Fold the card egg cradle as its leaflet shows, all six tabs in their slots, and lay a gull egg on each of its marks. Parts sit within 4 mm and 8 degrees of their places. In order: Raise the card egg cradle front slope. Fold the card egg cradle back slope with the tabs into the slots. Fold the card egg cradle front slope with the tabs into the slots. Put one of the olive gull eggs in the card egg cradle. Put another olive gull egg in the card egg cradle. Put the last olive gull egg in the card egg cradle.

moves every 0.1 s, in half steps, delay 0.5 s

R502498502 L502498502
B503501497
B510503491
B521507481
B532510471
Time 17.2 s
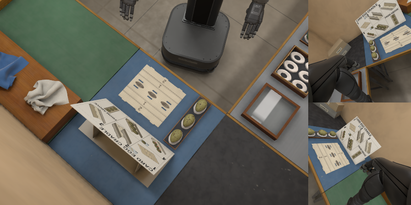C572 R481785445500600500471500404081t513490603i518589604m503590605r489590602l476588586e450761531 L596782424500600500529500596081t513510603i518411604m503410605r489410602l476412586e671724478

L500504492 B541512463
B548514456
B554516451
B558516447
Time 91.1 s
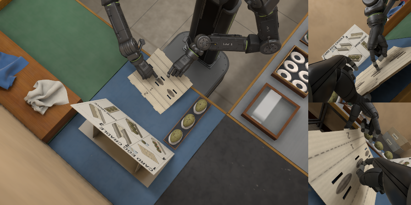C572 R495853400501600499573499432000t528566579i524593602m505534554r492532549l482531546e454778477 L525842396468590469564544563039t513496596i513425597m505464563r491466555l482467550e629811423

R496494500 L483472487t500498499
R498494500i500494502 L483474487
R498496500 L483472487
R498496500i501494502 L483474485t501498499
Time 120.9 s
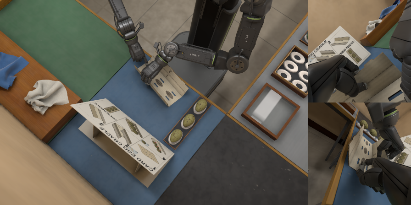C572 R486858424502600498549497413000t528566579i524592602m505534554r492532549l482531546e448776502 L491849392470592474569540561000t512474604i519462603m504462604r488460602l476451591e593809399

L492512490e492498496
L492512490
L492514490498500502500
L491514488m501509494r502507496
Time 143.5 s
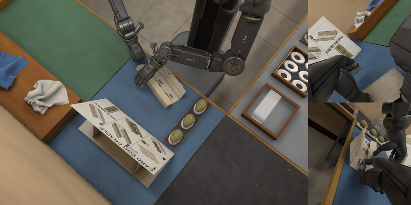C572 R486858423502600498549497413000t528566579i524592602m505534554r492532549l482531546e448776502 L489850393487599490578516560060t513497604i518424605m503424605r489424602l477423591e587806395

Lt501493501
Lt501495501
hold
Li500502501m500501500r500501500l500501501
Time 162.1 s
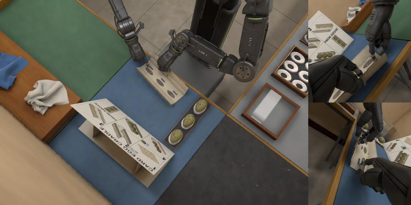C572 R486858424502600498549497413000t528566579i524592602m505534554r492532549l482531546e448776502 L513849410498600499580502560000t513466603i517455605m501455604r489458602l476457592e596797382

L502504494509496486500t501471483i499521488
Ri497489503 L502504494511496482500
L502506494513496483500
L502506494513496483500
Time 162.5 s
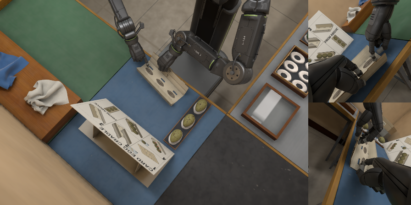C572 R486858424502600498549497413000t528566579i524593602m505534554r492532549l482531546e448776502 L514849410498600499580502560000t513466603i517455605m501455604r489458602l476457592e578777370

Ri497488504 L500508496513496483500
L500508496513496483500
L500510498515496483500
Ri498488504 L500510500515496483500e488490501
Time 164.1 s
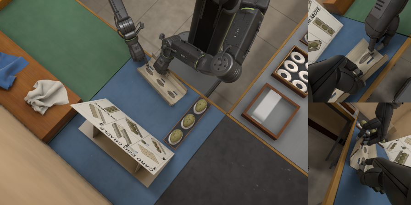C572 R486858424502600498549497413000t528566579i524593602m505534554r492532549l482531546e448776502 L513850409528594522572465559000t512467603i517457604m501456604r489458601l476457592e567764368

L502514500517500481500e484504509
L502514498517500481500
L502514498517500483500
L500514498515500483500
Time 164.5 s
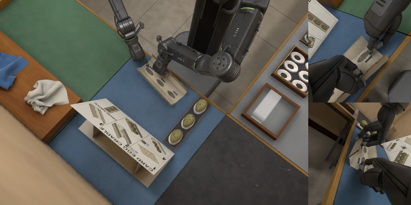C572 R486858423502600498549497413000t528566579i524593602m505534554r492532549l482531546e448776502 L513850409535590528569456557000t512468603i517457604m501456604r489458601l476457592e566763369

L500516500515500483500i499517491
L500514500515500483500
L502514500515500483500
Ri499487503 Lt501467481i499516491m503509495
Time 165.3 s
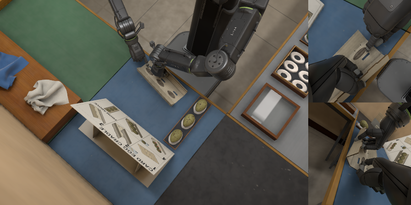C572 R486858424502600498549497413000t528566579i524593602m505534554r492532549l482531546e448776502 L513852409550576541558435549000t512469603i517458604m502458603r489459601l476457592e563765371

hold
Ri498486504 L502502500498500504500t501474487i499512493m502507496r501504498
L502500500496500508500t500491497i500504498m501502499r500501499
L502496500494498510500t500501500i500499500m500499500r500499500l500499500
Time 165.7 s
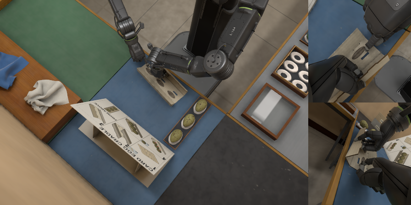C572 R486858423502600498549497413000t528566579i524593602m505534554r492532549l482531546e448776502 L513852409554571544555430546000t511469603i518459604m501458603r489459601l476457592e562766372

L502494500491498512500t500501500i500499500m500498500r500498500l500498500
L502494500491498512500t500501499i500498500m499497500r500497500l500497500
L502492502491498512500i500497500m499497500r500497500l500497500
L504492504491500512500t499503500i500492501m499492501r500496500l500493500
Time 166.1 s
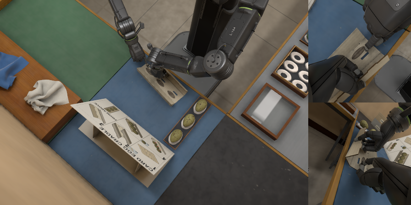C572 R486858423502600498549497413000t528566579i524593602m505534554r492532549l482531546e448776502 L513852409554572544555430546000t511469603i517458604m501458603r489459601l476457592e562766372

L504490504491500512500t500510501i500483502m499489501r499487501l500486500
L504490504491498512500t500518500i500476501m500486501r499481501l500482500
L502490504491498512500t501520500i500476500m501483501r499482501l500483500e504488494
L502490502489498512500t501518500i500482500m501484501r500484501l500482499
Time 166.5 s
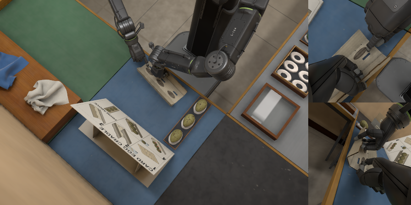C572 R486858423502600498549497413000t528566579i524592602m505534554r492532549l482531546e448776502 L513852409549576542558436550004t512473604i518457603m501456603r489457601l476455592e563764371

L502488502489500514500t500516501i500485501m502480501r501481500l500483497
L504486500487500515500t500513500i500490501m502481500r502484500l501486495
L504484500487500517500i500493500r501487499l501491496
L502482500485500517500i500496500r500492500
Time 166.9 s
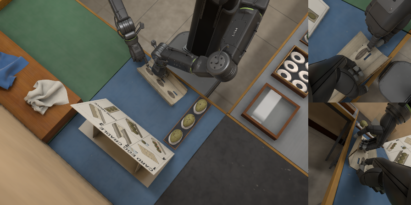C572 R486858423502600498549497413000t528566579i524592602m505534554r492532549l482531546e448776502 L514850409544581538561442553033t512485604i518437605m500442604r488441602l476438592e565763369

L502482502485500517500
L502480502485500517500r500498500
L502476502483500517500
R498502504i499487504 L500472502483500519500e504486494
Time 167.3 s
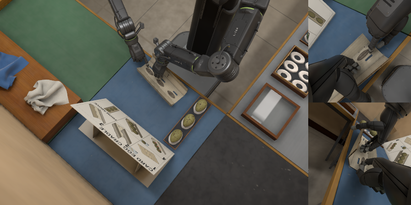C572 R486858423502600498549497413000t528566579i524592602m505534554r492532549l482531546e448776502 L514849409539586534564448556072t512504605i518418606m502421606r489422602l476419590e565761369

R500494504 L500470500483500519500
R500488504 L498470500483500519500
R498484502 L502474502483500519500
R490486498i498491502 L510480510483500519500
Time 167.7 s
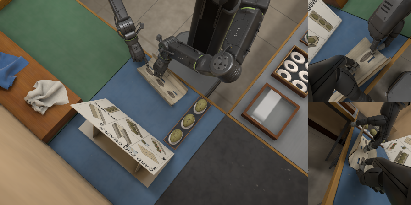C572 R486858423502600498549497413000t528566579i524592602m505534554r492532549l482531546e448776502 L514847409531591527568459560080t512507604i518414605m503415605r489414602l477415587e567760368

R482490491i499496501 L519488519485500519500
R475494487i500506499 L527494525485500517500
R475496485i501510497 L529496529485500517500e496514504
R478504489i501509497 L531496529485500517500e480502509
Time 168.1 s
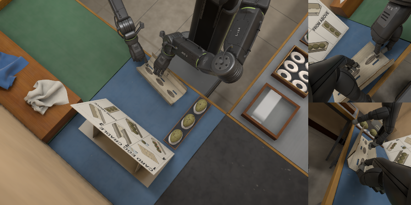C572 R486857424501600499549498413000t528566579i524586604m505534554r492532549l482531546e448776502 L513842408522596519572471563080t512507604i518414605m503415605r489414602l477415587e568759367

R488512493i501506498 L531498529487500517500e457482516
R496516498i501505498 L528502533487500517500e416450532
R502516500 L527506527487500515500e381422556
R504514502 L523506521487500513500e373414570
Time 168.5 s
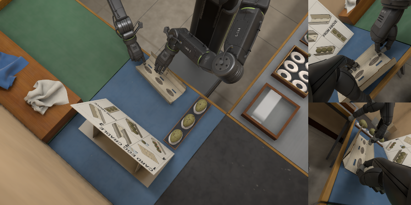C572 R483855422501600500549500413000t528566579i523582606m505534554r492532549l482531546e447773501 L515840410511599509574486565080t512507604i518414605m503415605r489414602l477415587e569761367

R504514502 L520506511490500510500e386426579
L514504505492500506500e421448560
R504512500
hold
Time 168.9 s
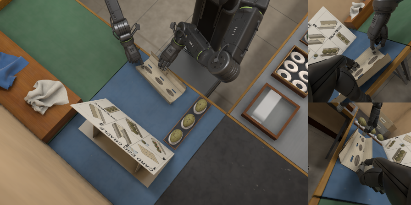C572 R481857421500600500549500413000t528566579i524590603m505534554r492532549l482531546e447774500 L518840414503600503575496566080t512507604i518414605m503415605r489414602l477415587e563759369

Ri500498501
L502500498
hold
Ri499496502
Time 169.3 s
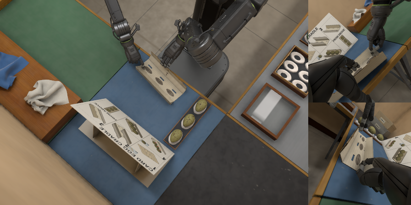C572 R481858421501600499549498413000t528566579i524595601m505534554r492532549l482531546e447774500 L521841417496600497575505566080t512507604i518414605m503415605r489414602l477415587e544747380

L502500500
hold
R502508502i499494503e502498490 Le506504496
Ri499493503e507492488 Le510506492
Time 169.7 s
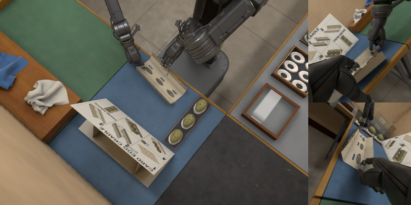C572 R481858421501600498549498413000t528566579i525596600m505534554r492532549l482531546e447774499 L521841417496600496575505566080t512507604i518414605m503415605r489414602l477415587e544746381

Ri499492503e509488484 L500502498e514508491
Ri499492503e513484481 Le516508491
Ri499491504e513480479 Le520508491
Ri499490504e515476475 Le522508493
Re517474473 L504500502e524508495
Ri499490503e519472471 Le524506497
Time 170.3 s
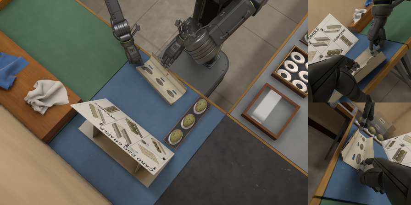C572 R481858421502600498549498413000t528566579i524596601m505534554r492532549l482531546e448773499 L521841417496600496575505566080t512507604i518414605m503415605r489414602l477415587e545747380

Ri499489503e521472469 Le524502499
Re521472469 Le522498503
Re523474471 Le520496505
Ri499489504e523480475 L502498500e518494505
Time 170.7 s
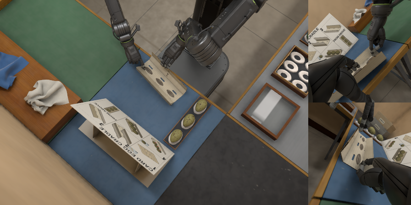C572 R481858421502600498549497413000t528566579i524595601m505534554r492532549l482531546e449770497 L521841417496600496575505566080t512507604i518414605m503415605r489414602l477415587e547748380

Re523486481 Le516494505
R498508504i500488504e521490485 Le512494505
Re517494489 L502498500
Ri500488504
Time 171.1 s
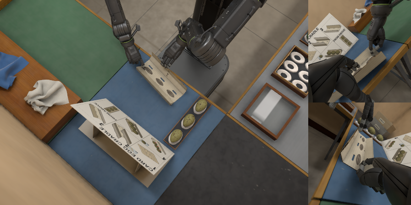C572 R481858421502600498549497413000t528566579i524594601m505534554r492532549l482531546e452764492 L521841417496600496575505566080t512507604i518414605m503415605r489414602l477415587e551748380

Ri499487504
hold
hold
hold
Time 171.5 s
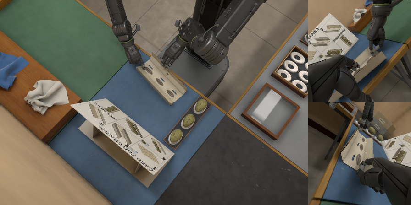C572 R481858421502600498549498413000t528566579i524594601m505534554r492532549l482531546e455762491 L521841417496600496575505566080t512507604i518414605m503415605r489414602l477415587e553748381

Ri499487504 Le514508495
Ri499486504 L502498502e553534480
Le595562472
L502500502e629584474
Ri499486504 Le643594489
Ri499485504 L502500496500500502500e648596507
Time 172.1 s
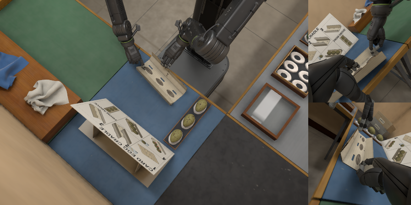C572 R481858421502600498549498413000t528566579i524594601m505534554r492532549l482531546e455762491 L522841417496600496575505566080t512507604i518414605m503415605r489414602l477415587e553747381

Le645592525
Ri498485503 Le638588543
Le631584558
Le623580574
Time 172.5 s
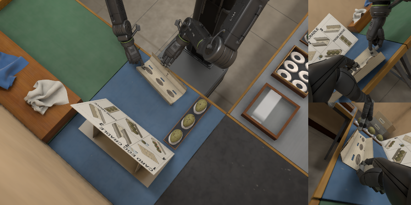C572 R481858421502600498549498413000t528566579i525594602m505534554r492532549l482531546e456762491 L521841418497600497575505566080t512507604i518414605m503415605r489414602l477415587e569758377

Ri498485503 Le614576587
Ri499486504 Le603570601
Le591562610
L504500496e568546593
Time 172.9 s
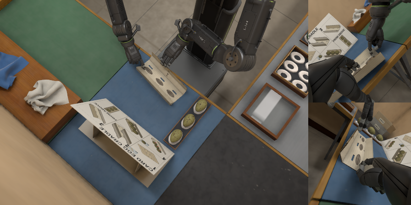C572 R481858420502600498549497413000t528566579i524593602m505534554r492532549l482531546e456762491 L521841418497600497575504566080t512507604i518414605m503415605r489414602l477415587e584768380

hold
hold
Ri499486504
hold
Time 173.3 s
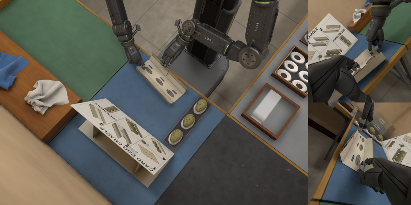C572 R482858420502600498549497413000t528566579i524591602m505534554r492532549l482531546e456762491 L521841417496600498575504566080t512507604i518414605m503415605r489414602l477415587e605783396

Ri499487504
hold
L502500504498500502500
Ri499488503 L505502512498500504500
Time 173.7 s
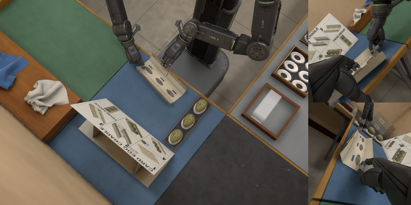C572 R481858421502600498549497413000t528566579i524592602m505534554r492532549l482531546e456762491 L522841417496600497575505566080t512507604i518414605m503415605r489414602l477415587e610786403

L511504521496500506500
L513506525494500506500
L515510525494500506500
L511514521494500506500
Ri499488503 L511518515496500506500
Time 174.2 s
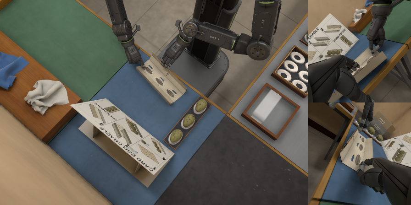C572 R481858421502600498549497413000t528566579i524592603m505534554r492532549l482531546e455762491 L522841417496600496575505566080t512507604i518414605m503415605r489414602l477415587e610786404

Ri499488502 L509520512496500506500
L508518508
L502516502498500504500
L498514498
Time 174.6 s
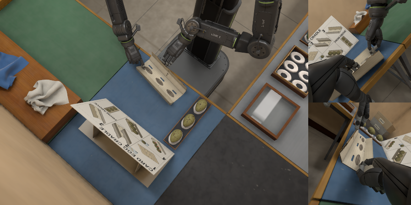C572 R481858421502600498549497413000t528566579i524592602m505534554r492532549l482531546e455762491 L523842420493600493575510566080t512507604i518414605m503415605r489414602l477415587e612787407

Ri499489503 L492510494
L490504494
Ri499489504 L490498492498500502500
L490496492
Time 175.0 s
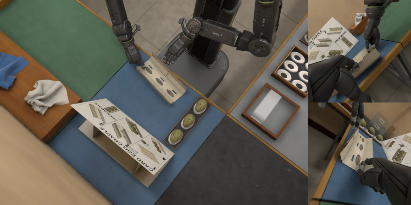C572 R481858421502600498549498413000t528566579i524592601m505534554r492532549l482531546e456762491 L524845422490599491575513565080t512507604i518414605m503415605r489414602l477415587e613787408

Ri498488504 L490496490
L488498489m500499500
L488498491
L488498491498500502500
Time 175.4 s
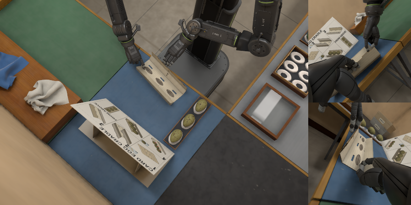C572 R481858421502600498549498413000t528566579i524592601m505534554r492532549l482531546e456762491 L524846421489599491574514565080t512507604i518414605m503415605r489414602l477415587e613787409

Ri499488503 L488500491
L488500489
L487502487
L487502487498500502500
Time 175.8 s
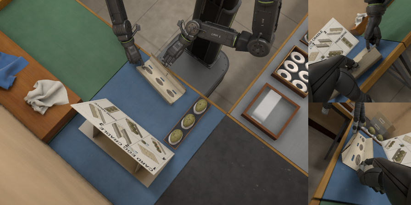C572 R481858421501600498549498413000t528566579i524592602m505534554r492532549l482531546e455762491 L522846419489599490574515565080t512507604i518415605m503415605r489414602l477415587e611788408

L487502487
L487502487i500499499
L486504489i500498499e486498491
L486506491500500502500
